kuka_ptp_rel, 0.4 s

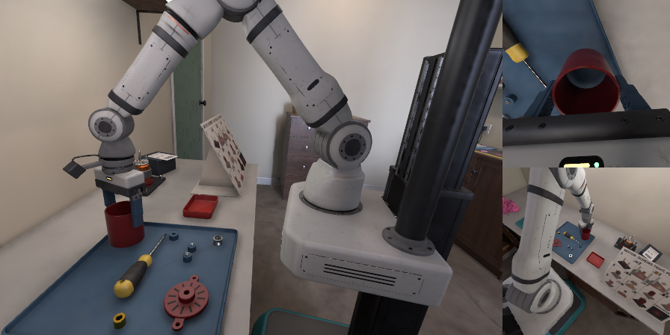R joints -21 37 105 0 37 -56, 553 187 855, 0 0 -100, 98 -22 0, 80. Torso joints 484. Base. Camera 156 613 1164, 19 -93 -31, -97 -22 6

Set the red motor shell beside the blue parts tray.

PTP_REL {A1 -0.03, A2 0.54, A3 0.17, A4 -0.01, A5 -0.71, A6 0.04}
GRIP(69.6)
